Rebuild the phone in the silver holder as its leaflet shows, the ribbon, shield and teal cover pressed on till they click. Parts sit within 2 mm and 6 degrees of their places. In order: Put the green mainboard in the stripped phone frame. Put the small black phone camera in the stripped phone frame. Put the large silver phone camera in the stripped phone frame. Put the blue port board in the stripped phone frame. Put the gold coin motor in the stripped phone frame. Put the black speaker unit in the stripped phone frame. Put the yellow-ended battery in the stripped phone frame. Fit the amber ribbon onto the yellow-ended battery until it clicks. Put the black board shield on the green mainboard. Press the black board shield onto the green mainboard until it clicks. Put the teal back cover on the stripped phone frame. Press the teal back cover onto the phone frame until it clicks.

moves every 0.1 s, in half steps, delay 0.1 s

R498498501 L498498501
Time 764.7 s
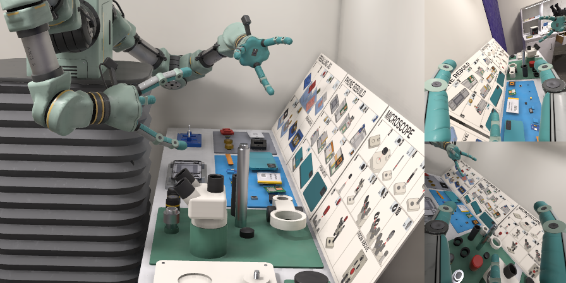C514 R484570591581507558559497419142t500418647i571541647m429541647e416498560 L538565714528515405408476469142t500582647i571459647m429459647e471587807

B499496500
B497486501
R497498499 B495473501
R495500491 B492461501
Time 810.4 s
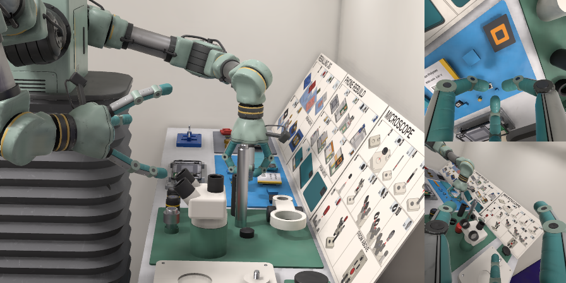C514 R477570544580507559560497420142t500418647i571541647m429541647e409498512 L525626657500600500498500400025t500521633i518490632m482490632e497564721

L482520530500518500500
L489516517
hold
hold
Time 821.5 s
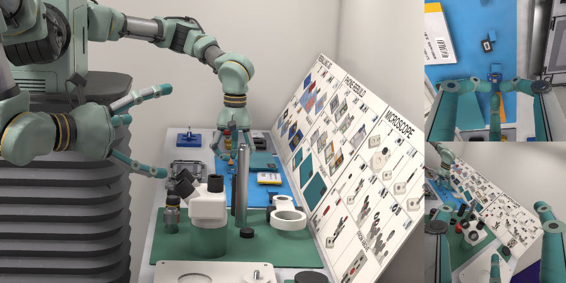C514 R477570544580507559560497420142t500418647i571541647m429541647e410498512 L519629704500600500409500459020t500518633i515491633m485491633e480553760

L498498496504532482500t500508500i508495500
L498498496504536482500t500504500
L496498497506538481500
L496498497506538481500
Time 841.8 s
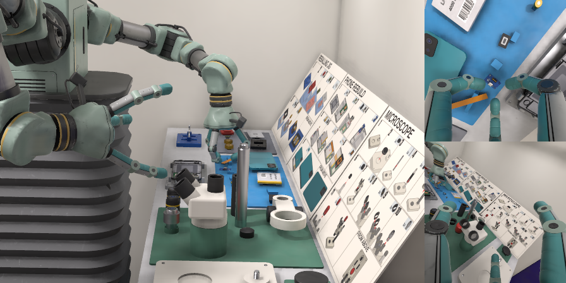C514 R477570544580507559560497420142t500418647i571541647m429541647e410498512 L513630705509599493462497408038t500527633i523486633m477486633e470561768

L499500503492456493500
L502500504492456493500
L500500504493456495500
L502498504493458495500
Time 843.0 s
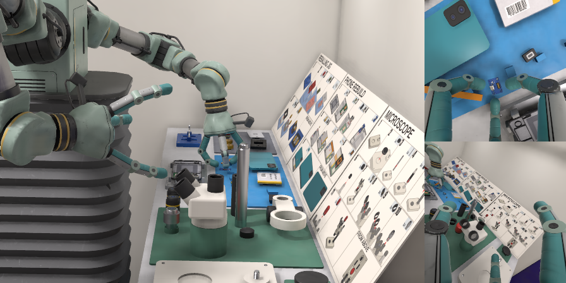C514 R477570544580507559560497420142t500418647i571541647m429541647e410498512 L514634705518598491507489401038t500527633i523486633m477486633e466568769

L511502494
L516500491
L520498491
L522498490
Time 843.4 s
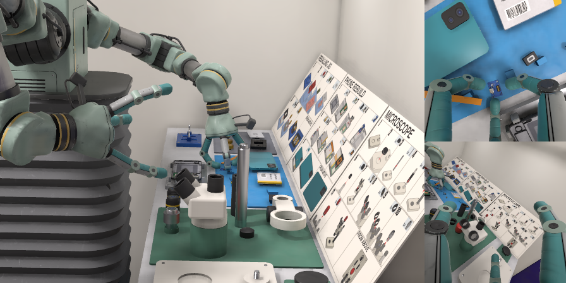C514 R477570544580507559560497420142t500418647i571541647m429541647e410498512 L516635704518598491507489401038t500527633i523486633m477487632e467568768

L524498489m499500500
L522498490
L520498491
L511496494
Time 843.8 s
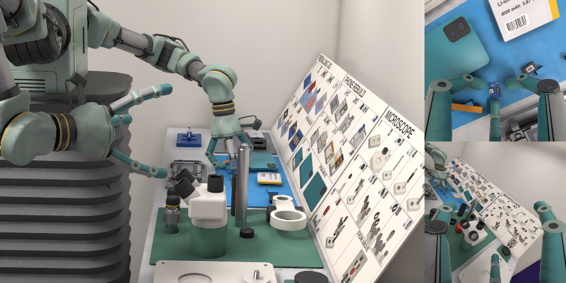C514 R477570544580507559560497420142t500418647i571541647m429541647e410498512 L520635702518598491507489401038t500527633i523486633m477487632e470568765

L502494499
L496488502
L495480503t500496500i496502500m503502500
L496474502t500492500i493504500m507504500
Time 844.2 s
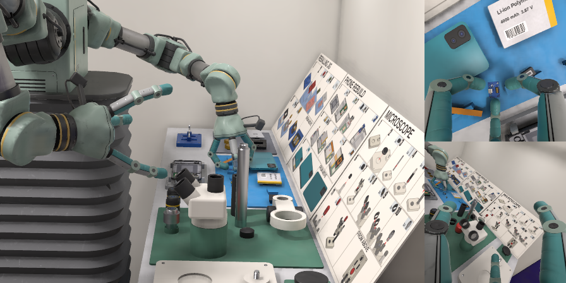C514 R477570544580507559560497420142t500418647i571541647m429541647e410498512 L521634702518598491507489401038t500527633i523486633m477487632e470568765

L497472504500502500500t500496498i494504497m506503497
L497478504502512499500t500499500i498502500m502501500
L498486505505526502500t500498500i496502500m504502500
L497492504506536503500m502501502
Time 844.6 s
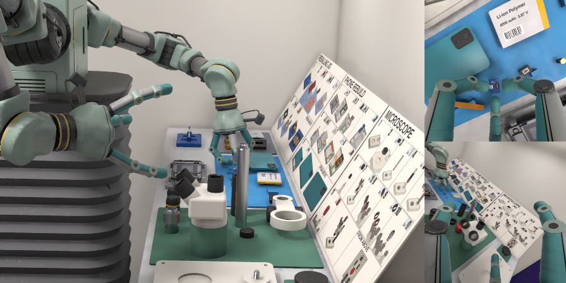C514 R477570544580507559560497420142t500418647i571541647m429541647e410498512 L521630702518598491504490401026t500522632i517490632m482490631e471565766

L497494504506542503500t500496500m503502500
L497496504506546503500t500498499i497502499m503502499
L497496504506546503500t500492496i489506493m511506493
L497496504506548503500t500499499i498502499m503501499
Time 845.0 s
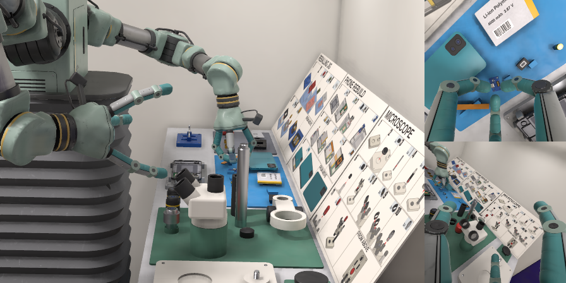C514 R477570544580507559560497420142t500418647i571541647m429541647e410498512 L520630703514599491481494402017t500518632i513492632m486492632e472562765

L497496504506546503500t500495498i493504496m507504496
L500496504506546503500t500502503i506497504m495497504
L499498503506546503500
L497498504507546505500
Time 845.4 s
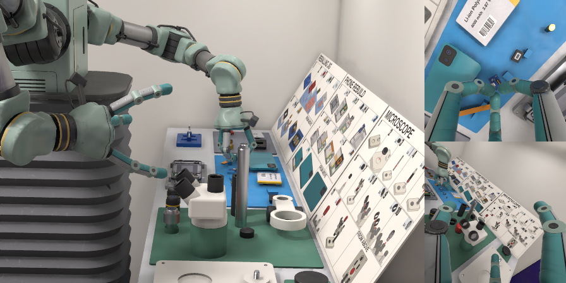C514 R477570544580507559560497420142t500418647i571541647m429541647e410498512 L520630703510599491456496410009t500514631i510494630m490494630e474559765

L497498504507546505500
L497496504507546505500
L499496503506546503500
L497496504508546502500
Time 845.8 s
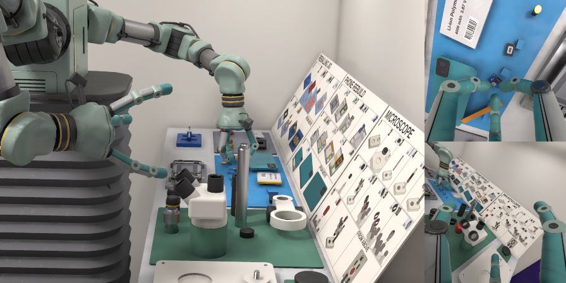C514 R477570544580507559560497420142t500418647i571541647m429541647e410498512 L520630703505600494433499426016t500516633i514492632m486492633e477557763

L497496504508546502500
L497496504506546503500
L497496504506546503500
L497496504506544503500
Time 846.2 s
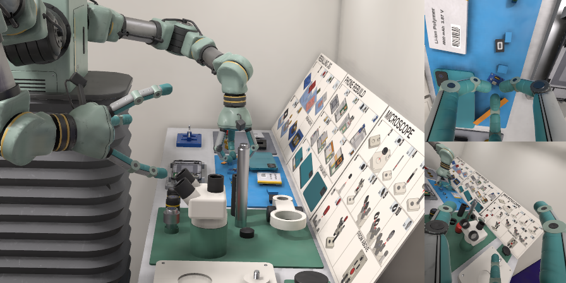C514 R477570544580507559560497420142t500418647i571541647m429541647e410498512 L520629704502600497418500443016t500516633i514492632m486492633e479554761

L497496504506540503500
L497496504504528503500
hold
hold
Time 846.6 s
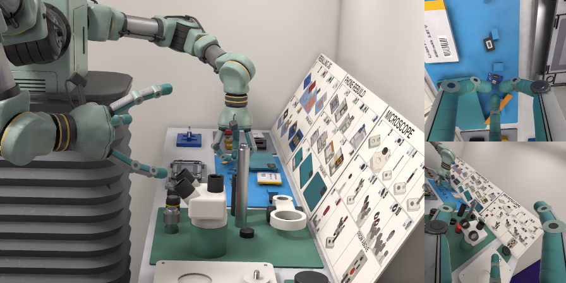C514 R477570544580507559560497420142t500418647i571541647m429541647e410498512 L520629704500600499408500461016t500516633i514492632m486492633e480552760

hold
hold
L501504502502512499500
L502510504502526499500
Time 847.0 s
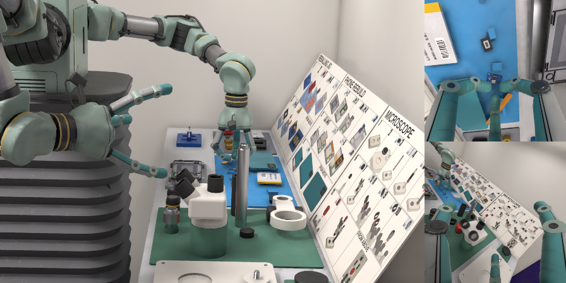C514 R477570544580507559560497420142t500418647i571541647m429541647e410498512 L520629704500600500407500463016t500516633i514492632m486492633e480552760

L504520503502536499500
L502526504502538499500
L502528504500528500500
L499524503
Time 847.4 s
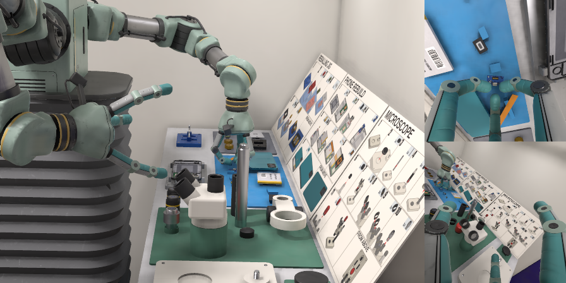C514 R477570544580507559560497420142t500418647i571541647m429541647e410498512 L520633704500600501402500481016t500516633i514492632m486492633e481552759

L499518503
L498514501
hold
hold
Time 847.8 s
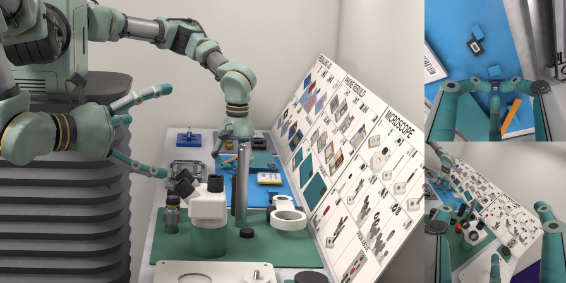C514 R477570544580507559560497420142t500418647i571541647m429541647e410498512 L521636705500600500401500484016t500516633i514492632m486492633e481554758

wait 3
Lt500501500
hold
Lt500495500i496502500m504503500
Lt500495500
Li496502500m504503500
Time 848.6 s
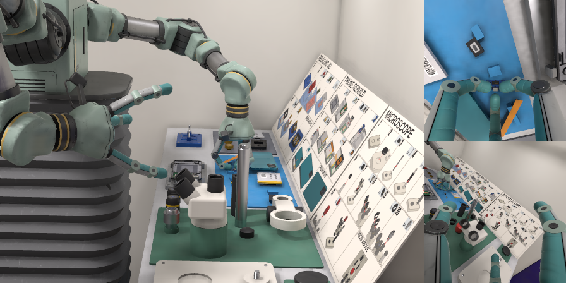C514 R477570544580507559560497420142t500418647i571541647m429541647e410498512 L521636704500600500401500484010t500513632i511493632m488493633e481554758

Lt500496500i496502500m505503500
Lt500498501i496502501
Lt500501500i501500500m505502500
Lt500499499i498502498m503501498
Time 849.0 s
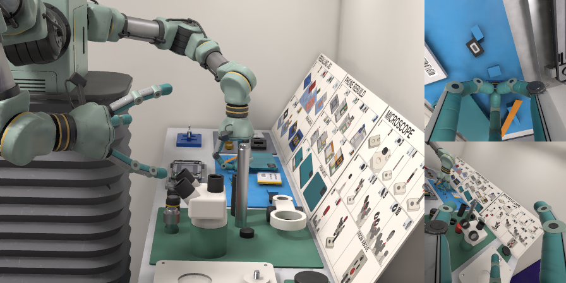C514 R477570544580507559560497420142t500418647i571541647m429541647e410498512 L520636704500600500401500484005t500511633i509494633m491495634e481554758

Lt500497497i496503496m504502495
L496498502m503502496
L496494502
L496490502
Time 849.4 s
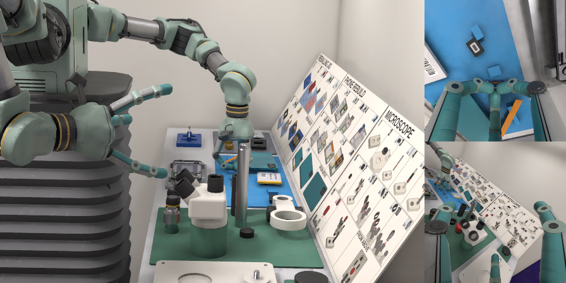C514 R477570544580507559560497420142t500418647i571541647m429541647e410498512 L520636705500600500401500484005t500511632i510494632m492496632e481554758

L499484503t500496498i495503497
L498478501i494504496m504502497
L498474501t500495497i493504495m505503497
L498474501e499494503
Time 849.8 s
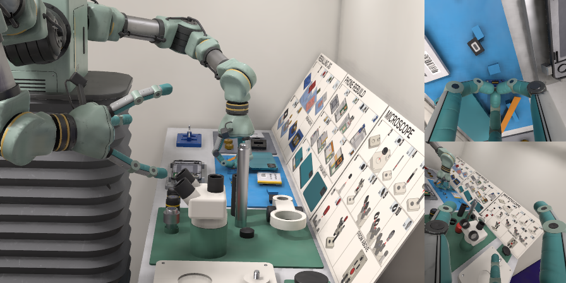C514 R477570544580507559560497420142t500418647i571541647m429541647e410498512 L520633705500600500401500484005t500511632i510494632m492496632e481552759

hold
hold
hold
hold
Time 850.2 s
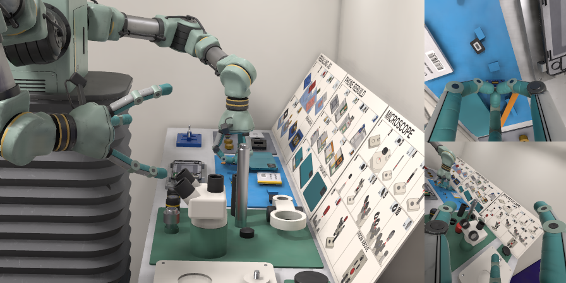C514 R477570544580507559560497420142t500418647i571541647m429541647e410498512 L520631705500600500401500484005t500511632i509494632m492496632e481552759

L492482502500496500500
L480470502500490500500
L458462503500482500500
L433466503500474500500i493505494m505503496
L409476505500466500500
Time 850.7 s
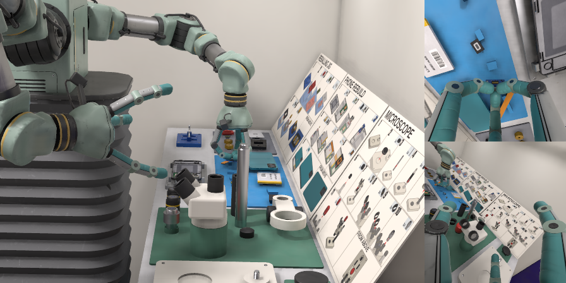C514 R477570544580507559560497420142t500418647i571541647m429541647e410498512 L517627705500600500402500478005t500511632i509494632m492496632e479550762

L393486504500462500500
L390494503500460500500
L395498503500462500500
R498498501 L411504504500468500500
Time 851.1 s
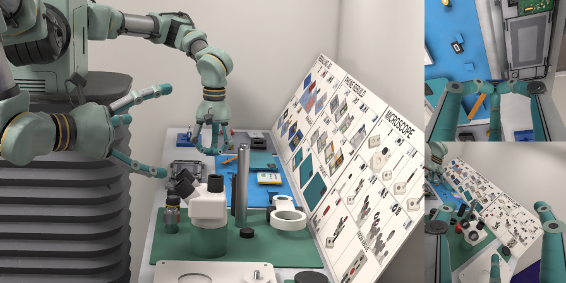C514 R477570544580507559560497420142t500418647i571541647m429541647e410498512 L499625705500600501410501456005t500511632i510494632m492496632e473551768

L427510504500474500500
L449518503500482500500
L467520502498488501500
L482516501
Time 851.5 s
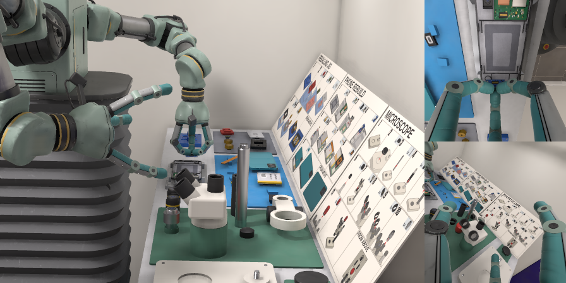C514 R477570544580507559560497420142t500418647i571541647m429541647e410498512 L490627705500600501416501446005t500511632i510494632m492496632e470554770

hold
hold
hold
hold
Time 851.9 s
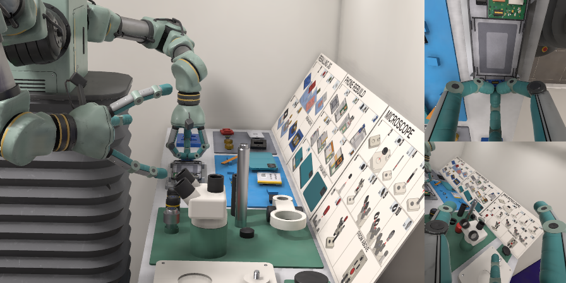C514 R477570544580507559560497420142t500418647i571541647m429541647e410498512 L488629705500600500417500445005t500511632i510494632m492496632e469555771

L498502501500502500500
L500506500502504499500
L499510498t500494496i493506494m504503497
L499510498
hold
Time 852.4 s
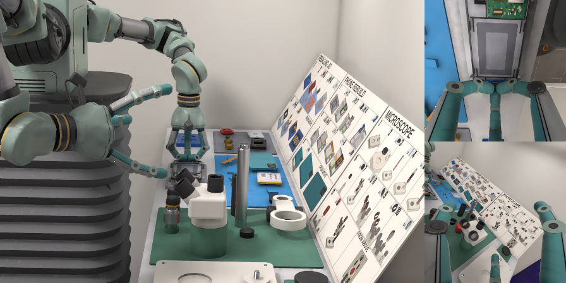C514 R477570544580507559560497420142t500418647i571541647m429541647e410498512 L489630705500600501416501446005t500511632i510494632m492496632e470556770

L498504501
hold
hold
Lt500496497i495505496m501502499
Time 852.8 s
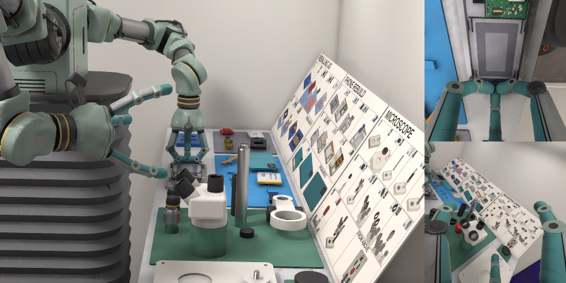C514 R477570544580507559560497420142t500418647i571541647m429541647e410498512 L489631704500600501416501446005t500511632i510494632m492496632e470556770

hold
hold
Lt500498499i497502498m501501500
Lt500500501i500499500m501500500
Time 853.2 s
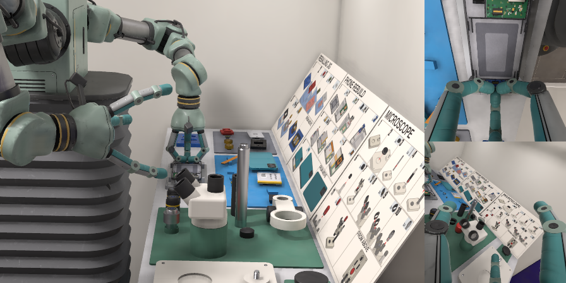C514 R477570544580507559560497420142t500418647i571541647m429541647e410498512 L489631704500600501416501446005t500511632i510495632m492496633e470556770

Lt500502500i501499500m499499500
Lt500503500i503498500m497498500
Lt500505500i504497500m496498500
Lm496498500
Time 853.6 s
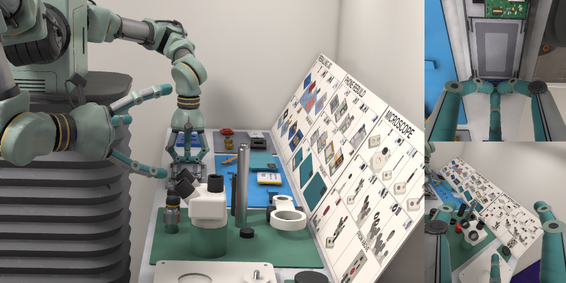C514 R477570544580507559560497420142t500418647i571541647m429541647e410498512 L489631704500600501416501446012t500515633i513493632m489494632e470556770

Li502499500
Lt500501500
L498496501
L498490501
L498484501m498499500
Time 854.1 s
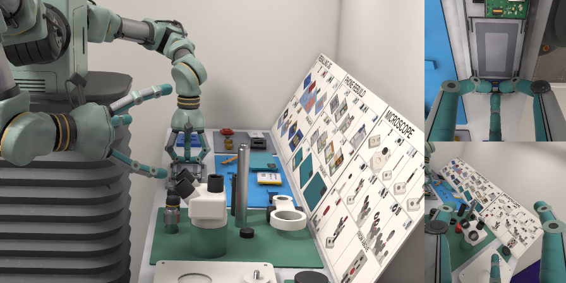C514 R477570544580507559560497420142t500418647i571541647m429541647e410498512 L489631704500600501416501446015t500516632i514492632m488493632e470556770

L498478501
L498474501
L498470501
L499472503
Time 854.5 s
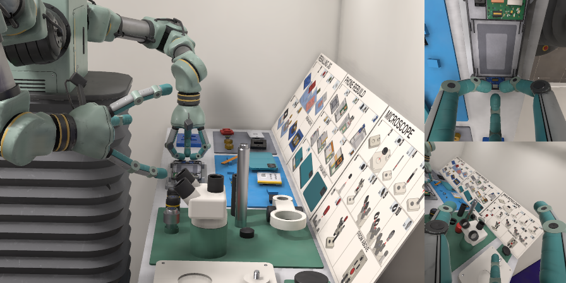C514 R477570544580507559560497420142t500418647i571541647m429541647e410498512 L489627704500600501416501446016t500516632i514492632m486492632e470554770

hold
hold
hold
hold
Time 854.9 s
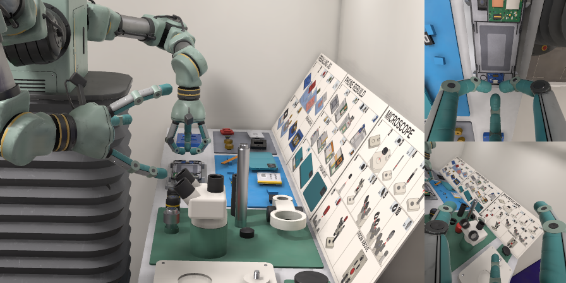C514 R477570544580507559560497420142t500418647i571541647m429541647e410498512 L489625705500600501416501446016t500516632i514492632m486492632e470553770

L508496489t500501500i501499500m499499500
L518496474499496498500
L535496456497494499500
L546498443498490501500
